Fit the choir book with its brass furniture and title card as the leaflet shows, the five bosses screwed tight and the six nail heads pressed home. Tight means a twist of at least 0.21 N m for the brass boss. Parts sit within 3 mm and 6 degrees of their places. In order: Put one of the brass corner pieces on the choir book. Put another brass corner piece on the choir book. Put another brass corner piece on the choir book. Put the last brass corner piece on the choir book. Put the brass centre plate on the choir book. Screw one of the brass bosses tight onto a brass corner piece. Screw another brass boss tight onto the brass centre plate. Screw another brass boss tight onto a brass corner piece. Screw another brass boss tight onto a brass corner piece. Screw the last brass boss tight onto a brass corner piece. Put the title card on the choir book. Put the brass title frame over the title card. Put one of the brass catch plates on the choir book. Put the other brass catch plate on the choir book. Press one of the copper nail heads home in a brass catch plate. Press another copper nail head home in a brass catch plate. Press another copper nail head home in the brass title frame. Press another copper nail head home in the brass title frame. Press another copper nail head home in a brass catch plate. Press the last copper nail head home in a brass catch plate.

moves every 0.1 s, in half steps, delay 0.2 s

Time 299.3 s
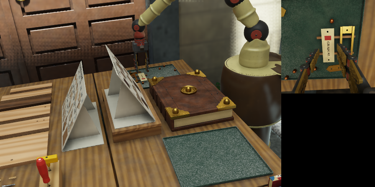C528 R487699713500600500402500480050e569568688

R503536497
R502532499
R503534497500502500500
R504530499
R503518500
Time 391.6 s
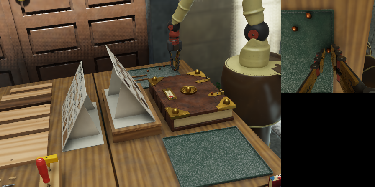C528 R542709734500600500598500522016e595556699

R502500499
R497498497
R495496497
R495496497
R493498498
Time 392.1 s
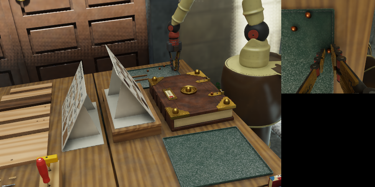C528 R541710733500600500598500522016e594557699

R492498496
R492498496
R495498497
R495498497
hold
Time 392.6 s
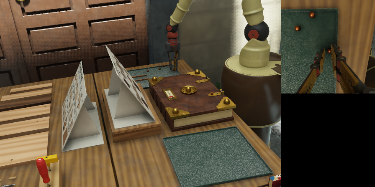C528 R539709733500600500598500522016e593557699

R499498498
hold
hold
R506500498
R509500498
R509502498
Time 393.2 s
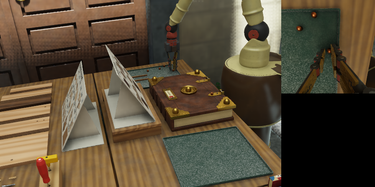C528 R538710733500600500598500522016e593557699

R504500499
R503502500
R502500499
hold
hold
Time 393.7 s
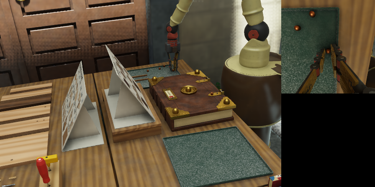C528 R539711733500600500598500522016e592558699

hold
R503498500
hold
hold
R504496499
hold
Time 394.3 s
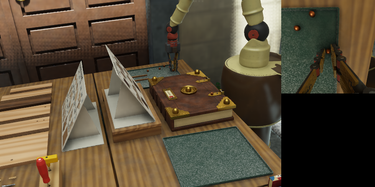C528 R539711733500600500598500522016e592558699

hold
hold
R502498499500500500484
hold
hold
hold
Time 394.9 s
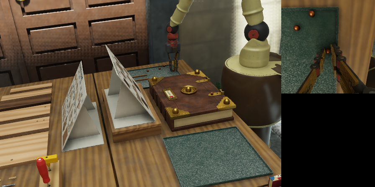C528 R539711733500600500598500522013e592558699

hold
R503496500
hold
hold
hold
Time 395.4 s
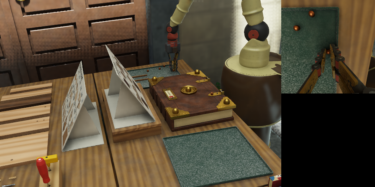C528 R539711733500600500598500522011e592558699

hold
hold
hold
R503494497
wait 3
R502472499
R503444497
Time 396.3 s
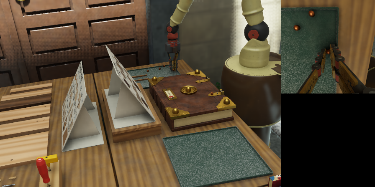C528 R539711733500600500598500522011e593558699

R503412500
R504400499
R500392500
R502396493
R510412471
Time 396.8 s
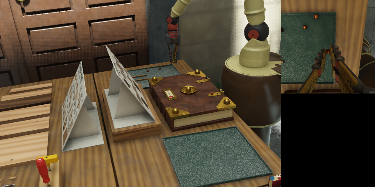C528 R539689732500600500598500522011e602547693

R520436442
R530466416
R534488403
R538500397
R536502399
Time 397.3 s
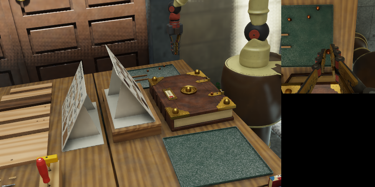C528 R544678717500600501598500522011e614539681

R537502400
R539500402497500500500
R539500402
R539498399
R536498399
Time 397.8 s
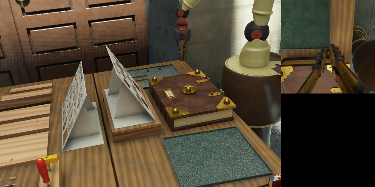C528 R553679692500600501598500522011e624535671

R533498398
R533500398
R533502398
R536500399
R537500403
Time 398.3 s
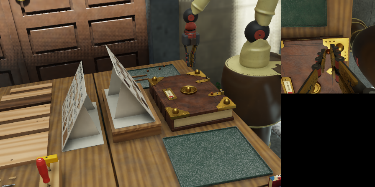C528 R562679664500600501598500522011e633533664

R532508412
R528522426
R516534453
R508540481
R500526497
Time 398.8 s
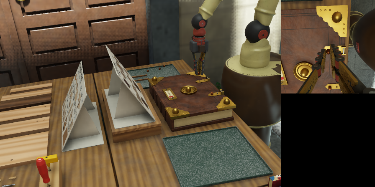C528 R568684646500600501598500522011e634534660

R500510503
hold
hold
hold
hold
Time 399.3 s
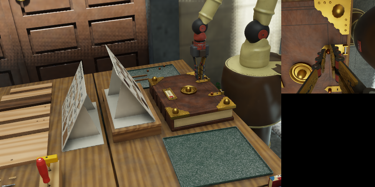C528 R568687646500600500598500522011e631535660

hold
R500498503
R498498504
hold
hold
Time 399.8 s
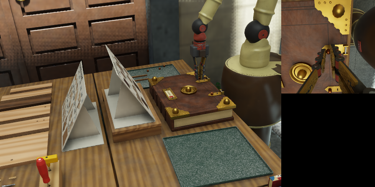C528 R568687646500600500598500522011e630535659

hold
R503500500
R504502499
R504502499
hold
hold
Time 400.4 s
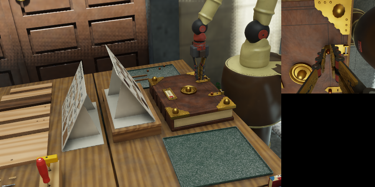C528 R568688645500600500598500522011e630535659

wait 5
R503498503
R503500503
R501502502
R500502503
R500502503
R501504502
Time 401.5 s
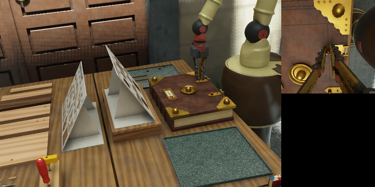C528 R568689645500600500598500522011e629536659

hold
hold
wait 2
R503500500
R503504500
R501506502
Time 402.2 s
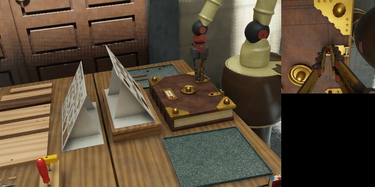C528 R568690645500600500598500522011e628536659

R503506503
R503506503
R503508503
R503508503
R503508503
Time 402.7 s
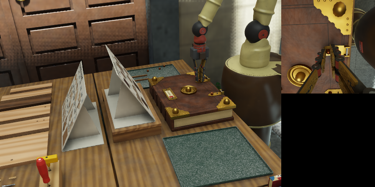C528 R568691645500600500598500522011e627536659

hold
hold
R504510502
R504512502
hold
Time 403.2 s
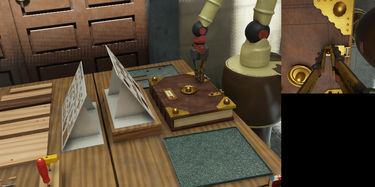C528 R568691645500600500598500522011e627536659

hold
R504506502
R504500502500500500514
hold
hold
hold
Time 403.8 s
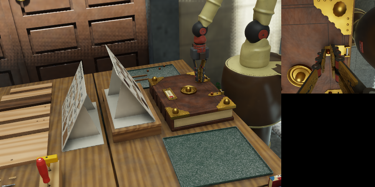C528 R568691645500600500598500522011e627536659

R503498503
R500496503500500500493
hold
hold
hold
hold
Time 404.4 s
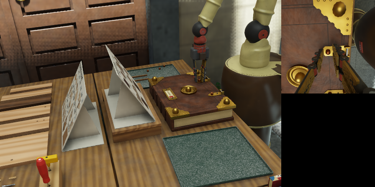C528 R568691645500600500598500522025e627536659

hold
hold
hold
R504494502
R504492502
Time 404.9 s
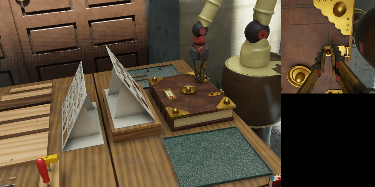C528 R568691645500600500598500522012e627536659

R504490502
R504488502
R504488502
R504488502
R504488502
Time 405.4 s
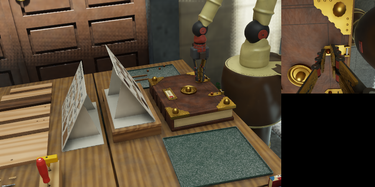C528 R568690645500600500598500522012e629536659

hold
hold
hold
R501496502
R501494502
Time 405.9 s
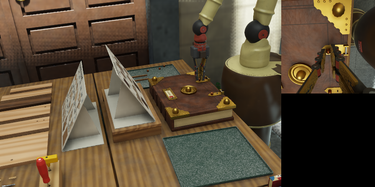C528 R568689645500600500598500522012e629536659

R501492502
R500492503
hold
hold
R501496502
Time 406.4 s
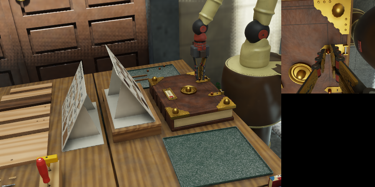C528 R568688645500600500598500522012e630535659

hold
hold
R500494500
R500492500
hold
hold
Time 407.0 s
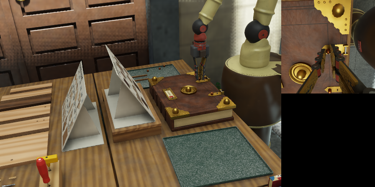C528 R568687645500600500598500522012e630535659

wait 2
R500498503
R500502503
R501506502
R501508502
R501506502
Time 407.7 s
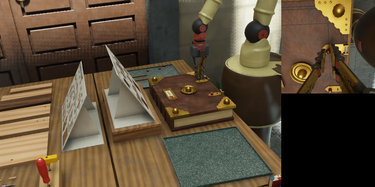C528 R568688645500600500598500522012e630535659

hold
hold
hold
R501500502
R501502502
R501504502
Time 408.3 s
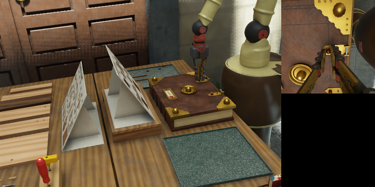C528 R568689645500600500598500522012e629536659

R501502502
R501502502
R501504502
hold
hold
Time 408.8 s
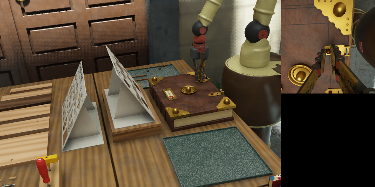C528 R568690645500600500598500522012e628536659

hold
R501500502500500500508
hold
R501498502
hold
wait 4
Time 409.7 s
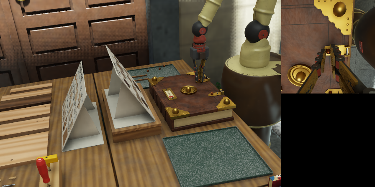C528 R568690645500600500598500522014e627536659

hold
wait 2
R501492502
R501486502
R501484502
R503484500
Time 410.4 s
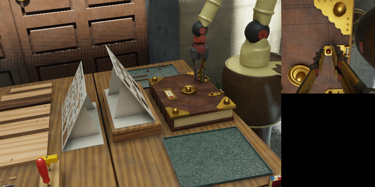C528 R568690645500600500598500522020e628536659

hold
hold
hold
R500498503498500501480
hold
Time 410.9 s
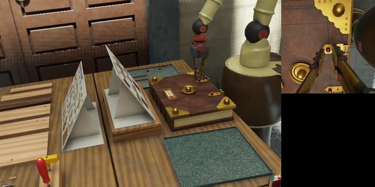C528 R568688645500600500598500522020e630535659

hold
hold
hold
hold
hold
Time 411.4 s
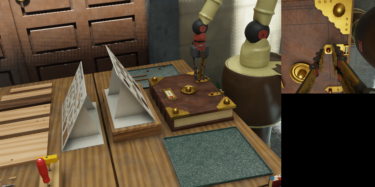C528 R568688645500600500598500522014e630535659

hold
hold
hold
hold
R503500500
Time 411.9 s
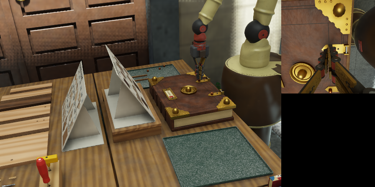C528 R568688645500600500598500522000e630535659

R504504502
R503506503
R501506504
R501510504
R501514504
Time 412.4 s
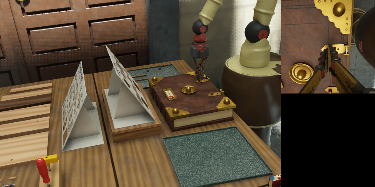C528 R568688645499600500598501522000e629535659

R501516504
R501520504
hold
R503522503
hold
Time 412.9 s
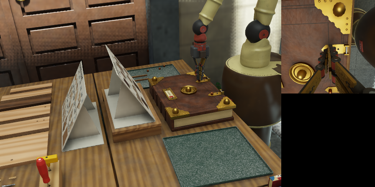C528 R568688645499600499598501522000e629536659

hold
R503514503500500497500
R503506503
R503498503
R503492503500500500515
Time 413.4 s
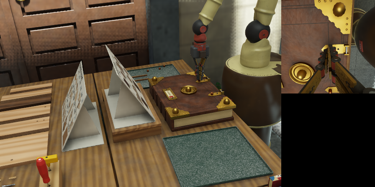C528 R568688645500600500598500522000e629536659

R503490503
hold
hold
hold
hold
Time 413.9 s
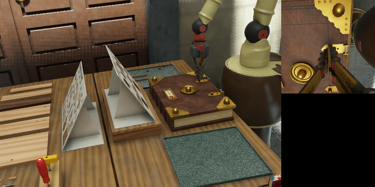C528 R568687645500600500598500522005e630535659

hold
hold
hold
R501502502
R501508502
R501514502
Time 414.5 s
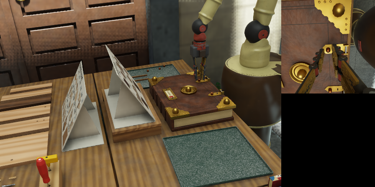C528 R568687645500600500598500522021e630535659

R501512502
R503508503
hold
hold
hold
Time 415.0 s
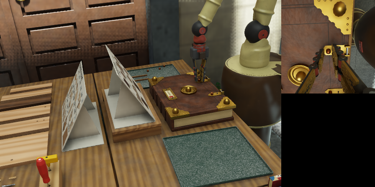C528 R568690645500600500598500522021e627536659

hold
R500498500500500500479
hold
hold
hold
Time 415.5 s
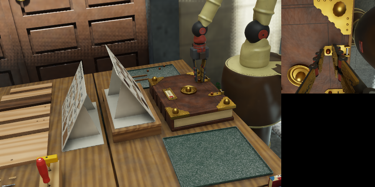C528 R568691645500600500598500522021e627536659

hold
hold
hold
hold
hold
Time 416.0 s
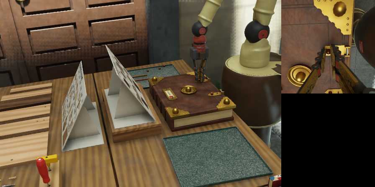C528 R568691645500600500598500522011e627536659

hold
R501498502
R503502503
R503504503
R504506502
R504510502
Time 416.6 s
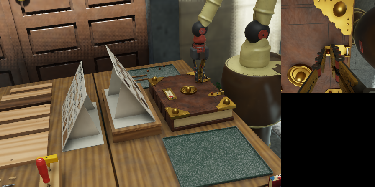C528 R568691645500600500598500522011e627536659

R504512502
hold
hold
R503508500
R503504500
R504500502
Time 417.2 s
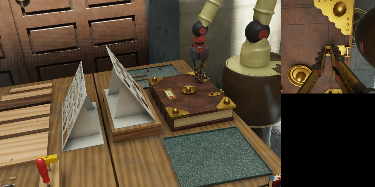C528 R568691645500600500598500522011e627536659

R504496502
hold
hold
R504494502
hold
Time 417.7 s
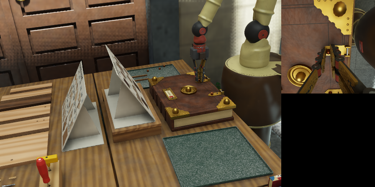C528 R568691645500600500598500522011e628536659

hold
R503492500
hold
R503492503
hold
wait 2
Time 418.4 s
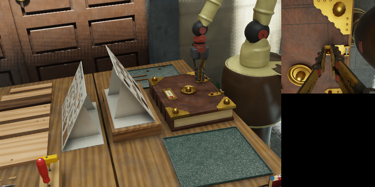C528 R568690645500600500598500522011e628536659

R500494500
R503490500
R503488500
R503490500
R500492500
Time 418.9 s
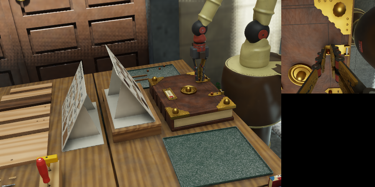C528 R568689645500600500598500522011e629536659

hold
hold
hold
R501498504
hold
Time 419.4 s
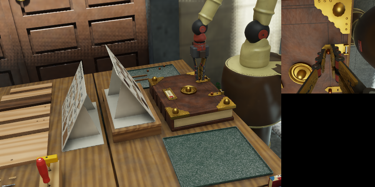C528 R568688645500600500598500522011e629535659

R501500504
R500502503
R501504502
R503504500
R504502502
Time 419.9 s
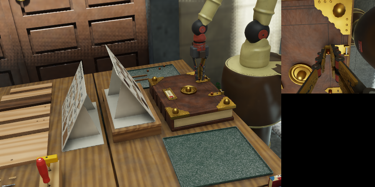C528 R568689645500600500598500522011e628536659

hold
hold
hold
R501500502
R501502502
R501504502
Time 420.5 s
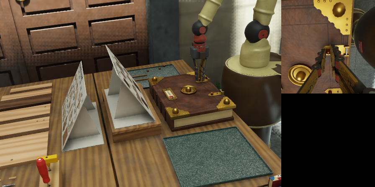C528 R568690645500600500598500522011e628536659

R501504502
R501504502
R503506500
R503508500
R503510500
